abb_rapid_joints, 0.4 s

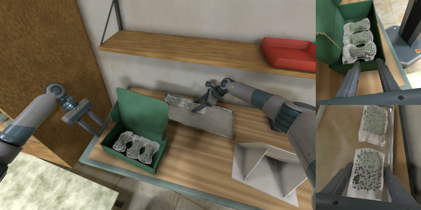R joints 66 34 -83 52 -72 54 -63, 781 -254 853, 20 49 -85, 93 -38 0, 76. L joints 34 46 -29 94 96 -101 -82, 522 280 952, -25 -59 -76, -92 40 -1, 40. Torso joints 812. Base. Head 0 46. Camera 136 0 1539, 69 0 -72, 0 -100 0
T_ROB_R: MoveAbsJ [66.1,34.1,-82.9,52.2,-72.2,54.3,-62.9], vmax, fine, tool0;
T_ROB_R: g_MoveTo 75.6;
T_ROB_L: MoveAbsJ [34.2,46.1,-28.6,93.7,95.6,-100.5,-81.7], vmax, fine, tool0;
T_ROB_L: g_MoveTo 40.4;
Set_torso [812.5];
Set_base [0.0,0.0,0.0];
Set_head [-0.1,45.9];

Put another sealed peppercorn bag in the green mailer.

T_ROB_R: MoveAbsJ [66.0,34.0,-82.8,51.9,-72.2,54.5,-63.2], vmax, fine, tool0;
T_ROB_R: g_MoveTo 69.8;
Set_base [0.1,0.0,0.0];
